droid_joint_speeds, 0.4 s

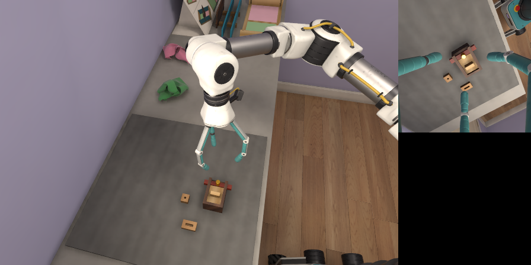R joints 108 53 -90 85 -74 99 103, 556 -235 184, -6 15 -99, -36 92 17, 89, tips 0 -51 199, 44 25 199, -44 25 199. Torso joints 287. Camera 548 173 846, 9 -59 -80, -99 -11 -3

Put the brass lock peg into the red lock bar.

[0.02, 0.00, 0.00, 0.00, -0.01, 0.02, 0.03, 0.49, 0.000, 0.000, 0.000, 0.000, 0.000, 0.000, 0.000, 0.000, 0.000, 0.000]
